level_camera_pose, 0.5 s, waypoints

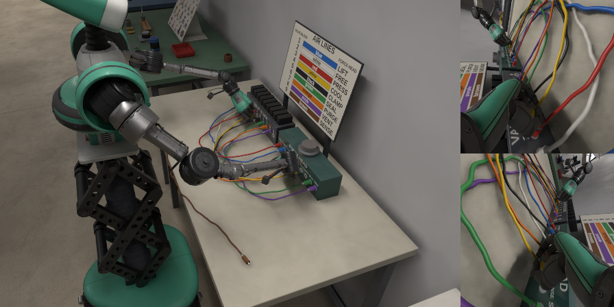R 229 947 1098, 45 86 23, -38 -5 92, 0, tips 18 37 106, 18 56 108, 7 45 64, -10 42 57, -22 42 52. L 82 944 1502, 48 85 21, -31 -7 95, 0, tips 18 -36 107, 19 -55 109, 6 -45 64, -10 -42 57, -21 -41 52. Base. Camera 982, 0 61 79, 100 0 0
R557737525545586523462495592000t500500500i500500500m500500500r500500500l500500500 L521736626548585521469493595000t500500500i500500500m500500500r500500500l500500500 B500500500

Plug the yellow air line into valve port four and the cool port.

R561737526545586523461495592000t500504499i501496498r500500499 L524736627548585521470493595000t499496498i501505497
